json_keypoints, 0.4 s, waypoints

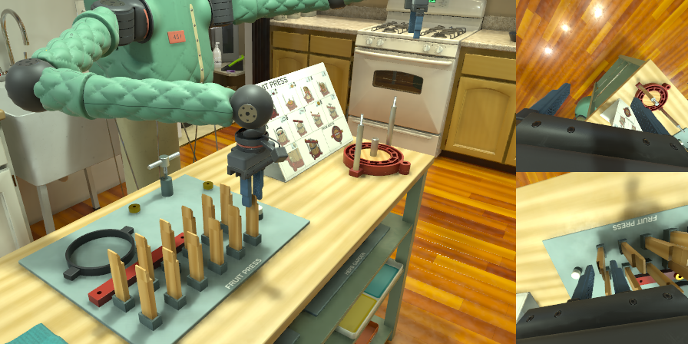R 859 -460 131, 0 0 -100, 6 -100 0, 29. L 810 491 363, 0 0 -100, 51 -86 0, 110. Base. Camera 1396 -1097 615, -57 69 -45, 77 63 0
{"right": {"points": [858.3, -459.8, 251.3, 857.0, -435.0, 131.3, 860.1, -484.2, 131.2]}, "left": {"points": [809.6, 490.8, 483.0, 842.6, 435.1, 362.9, 776.8, 547.2, 363.2]}, "base": [0.0, 0.0, 0.000]}

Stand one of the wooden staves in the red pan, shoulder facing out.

{"right": {"points": [858.5, -459.8, 251.1, 857.8, -447.5, 131.1, 859.2, -471.8, 131.0]}, "left": {"points": [809.5, 490.6, 483.2, 842.5, 434.9, 363.0, 776.8, 547.0, 363.3]}}
